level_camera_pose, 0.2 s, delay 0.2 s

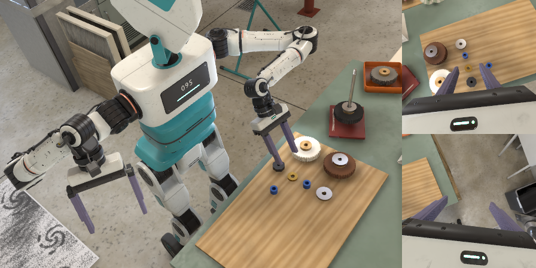R -345 827 520, 11 94 -32, -95 0 -32, 128. L 129 1040 842, 31 87 -39, -79 1 -61, 62. Camera 1166, -11 72 68, 99 15 0
R414707380511594468405500468128 L532760461531587461421501439062

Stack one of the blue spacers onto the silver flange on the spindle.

L521770447528587459417500444050
